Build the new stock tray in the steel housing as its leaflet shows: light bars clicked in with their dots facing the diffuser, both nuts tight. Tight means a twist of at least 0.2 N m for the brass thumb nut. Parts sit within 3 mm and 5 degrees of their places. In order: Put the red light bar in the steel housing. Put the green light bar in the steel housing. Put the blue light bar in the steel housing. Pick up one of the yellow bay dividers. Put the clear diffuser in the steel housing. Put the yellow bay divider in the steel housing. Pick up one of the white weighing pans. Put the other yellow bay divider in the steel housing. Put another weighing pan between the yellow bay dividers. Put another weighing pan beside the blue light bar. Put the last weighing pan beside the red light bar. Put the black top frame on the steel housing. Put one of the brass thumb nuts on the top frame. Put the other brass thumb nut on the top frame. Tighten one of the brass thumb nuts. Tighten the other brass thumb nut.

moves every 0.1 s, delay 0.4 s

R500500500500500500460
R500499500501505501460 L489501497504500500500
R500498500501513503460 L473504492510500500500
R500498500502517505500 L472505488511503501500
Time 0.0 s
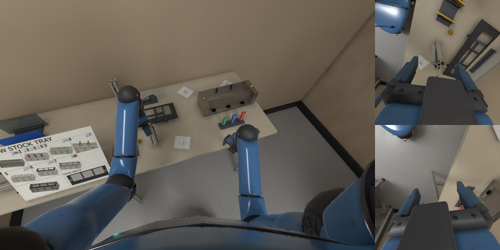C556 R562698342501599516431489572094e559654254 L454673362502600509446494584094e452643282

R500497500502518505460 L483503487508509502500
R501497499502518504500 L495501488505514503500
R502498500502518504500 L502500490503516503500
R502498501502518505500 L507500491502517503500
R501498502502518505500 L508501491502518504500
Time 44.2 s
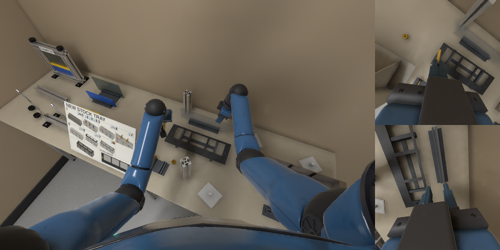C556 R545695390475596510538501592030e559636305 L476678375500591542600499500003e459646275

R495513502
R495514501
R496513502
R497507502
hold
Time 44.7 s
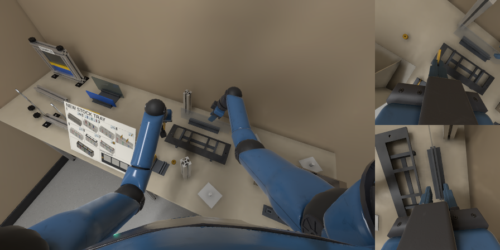C556 R539703396468594513538501592030e558632310 L476678375501591542600499500003e459646275

R500500499
R500500499500500500470
hold
hold
hold
hold
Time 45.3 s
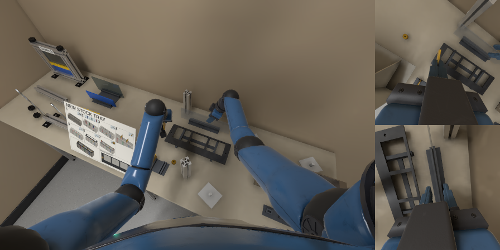C556 R537706396468594513538500592030e557631311 L476678375501591542600499500003e459646275

hold
hold
hold
hold
hold
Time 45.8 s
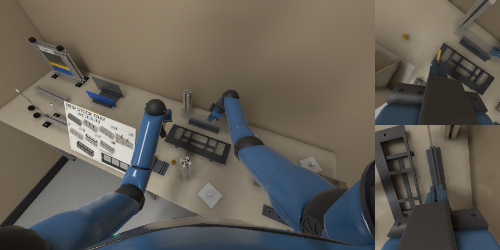C556 R537706396468594513538500592003e557630311 L476678375501591542600499500003e459646275

R500490499 L492478504500499500500
R500480499 L483457507500498501500
R500477499 L480450508500497501500
R497476498 L480451508500497500500
R489471493500496500500 L480450508500497500500
R479468487500491499500 L481454508
R472466483500489499500 L486467506500498500500
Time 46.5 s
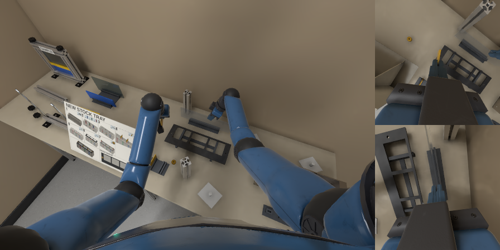C556 R537700396468594513538500592002e557632309 L470663377499591542600500503003e459643280

R468465480500488499500 L493483502
R468465479499487499500 L497493500
R468465479499487499500
R468465480500487499500
R470467481500488499500
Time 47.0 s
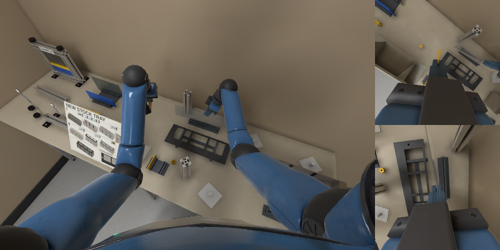C556 R528684390469594509526499597002e553636304 L462644381498591542600500507003e457637291

R479477486499492499500
R488487493499495500500
R495494498
hold
hold
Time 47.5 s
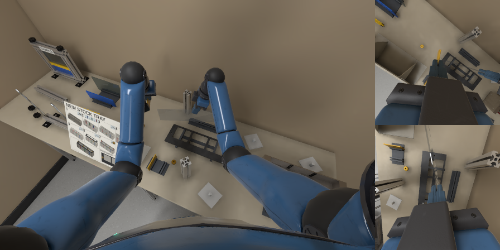C556 R511665378471596501502500600002e546635304 L462643381497591542600500507003e457637292

hold
hold
B496496496
B490489488
R502499498 B483482481
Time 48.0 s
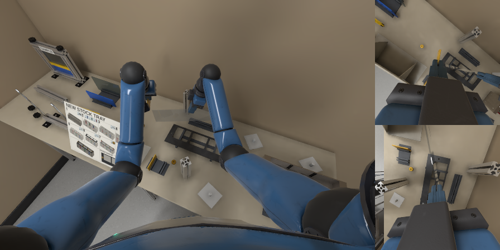C556 R509664378470595500500500600002e545635305 L462643381497591542600500507003e457637291

B476476474
B471471468
B468468465
B466467463
B466467463
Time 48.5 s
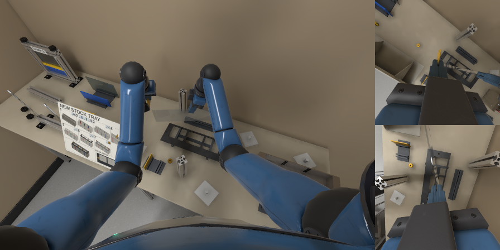C556 R510664377471596500500500600002e550634301 L463643380498591542600499507003e462636289

B468469465
B472472469
B477477474
B483483480
B490489488
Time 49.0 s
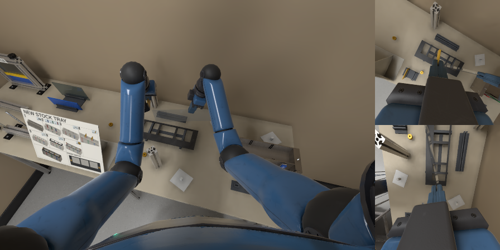C556 R509664378470595500500500600002e544635305 L462643381497591542600500507003e456637292

B496495495
B497494494
B493487488
B488478481
B483470475
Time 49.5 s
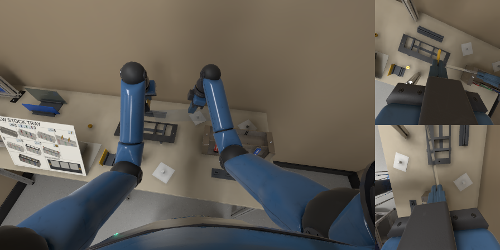C556 R509664378470595500500500600002e543635306 L462642381497590543600500507003e455637292

B479464469
B477461466
B476460465
B477461465
B479464467
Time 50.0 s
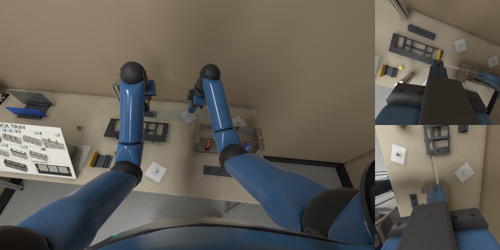C556 R509664378470596500500500600002e546635304 L462643380498591542600499507003e458637291

B481468470
B484473475
B488480482
B493488489
hold
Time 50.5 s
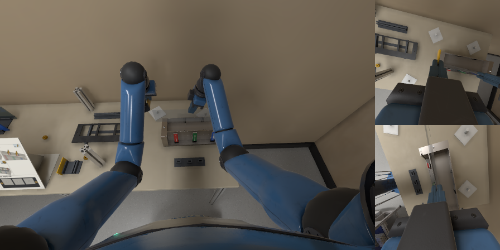C556 R509664378470595500500500600002e545635305 L462643381497591542600500507003e457637292

hold
hold
hold
hold
hold
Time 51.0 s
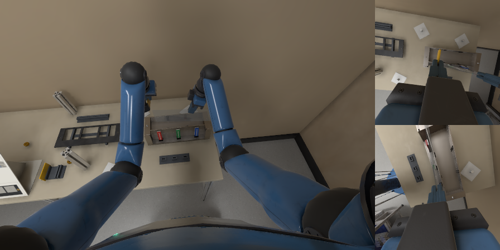C556 R508664378469595500500500600002e543635305 L461642381497590542600500507003e455637292

hold
hold
hold
hold
R483510491500494500500
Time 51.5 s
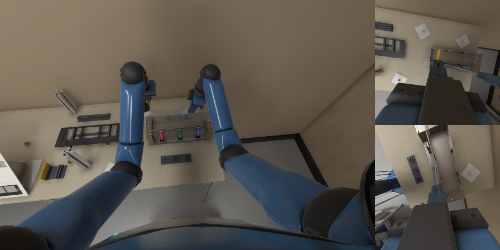C556 R509664378470595500500500600002e544635305 L462643381497591542600500507003e456637292

R472520483500489499500
R477522485500491499500
R488519491500495500500
R495514496
R499507499
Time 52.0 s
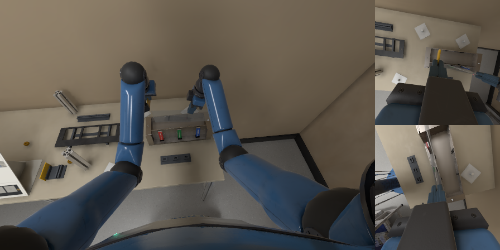C556 R505667375471596498494500600002e543636302 L462643381498591542600500507003e457637291

R500502501
hold
hold
hold
hold
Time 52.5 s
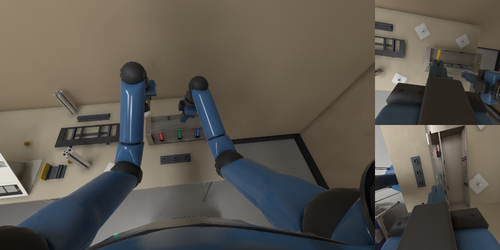C556 R499675372471596496487500599002e541637301 L462643381497591542600500507003e457637292

hold
hold
hold
hold
R501499499
hold
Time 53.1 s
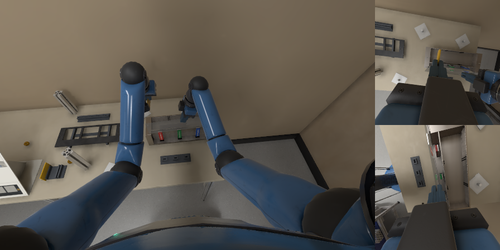C556 R499675372471596496487500599002e541637301 L462643381497591542600500507003e457637291

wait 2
R502503499
R503507499500500501500
R503508499
R501506499
R500505499
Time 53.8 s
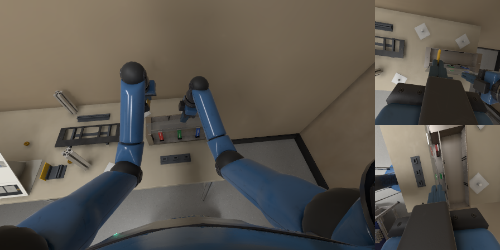C556 R500676372471596496487500599002e542637300 L462643381497591542600500507003e457637292

R500505499
hold
R500501499
hold
hold
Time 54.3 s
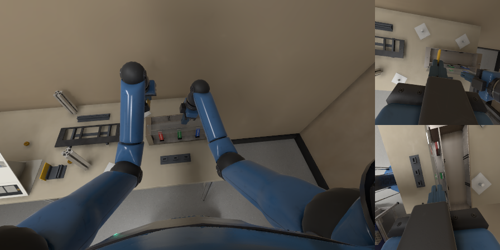C556 R501680372470595496488500599002e542638299 L462643381497591542600500507003e457637292

R500500500
R499501500
R499501499500500501500
R500501499500500502500
R501502500
R502502500499500502500
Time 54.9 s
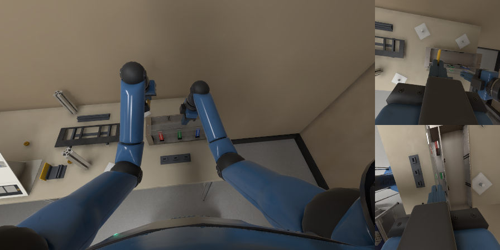C556 R500680372471595496487500599002e542638299 L462643381497591542600500507003e457637292

R502501500500500502500
R501501499500500502500
R501501499
R501502499500500502500
hold
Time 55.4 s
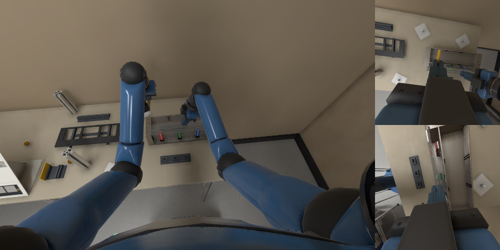C556 R501682372467594496488500599002e543639299 L462643381497591542600500507003e457637291

hold
hold
R500507500
R500515500
R501519499
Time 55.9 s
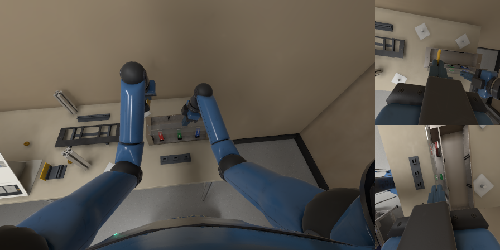C556 R501682372465594496488499599002e544639298 L462643381497591542600500507003e457637291

R501522499
R500526499
R500527499
R500525499
R500522499
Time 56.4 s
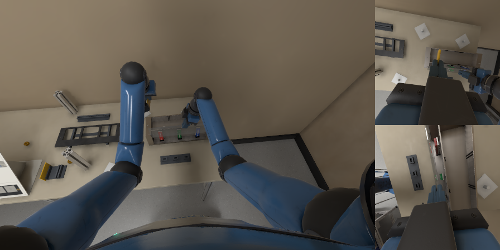C556 R501691372465594496488499599002e544640297 L462643381497591542600500507003e457637291

R500517499
R500511499
R500505499
hold
hold
